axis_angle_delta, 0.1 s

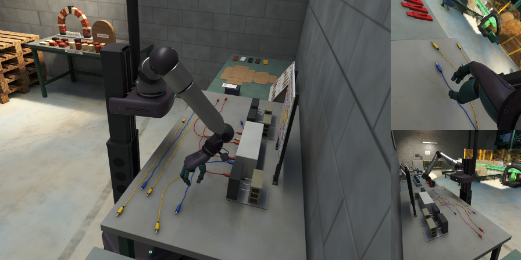R 317 -333 94, 0 0 -100, -93 -37 0, 25, tips 15 27 125, 24 67 126, 7 66 125, -10 41 66, -21 39 60. Base. Camera 400 -1215 855, -9 86 -51, 99 13 5

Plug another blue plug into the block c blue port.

position: -2.9 -4.2 -0.9; rotation: 0.00 0.00 -1.00 20.1; gripper: 2.5; thumb: 0.0 -0.1 0.0; index: 0.0 0.0 0.0; middle: 0.0 0.1 0.0; ring: 0.0 0.0 0.0; little: 0.0 0.0 0.0
base: 0.0 0.0 0.0
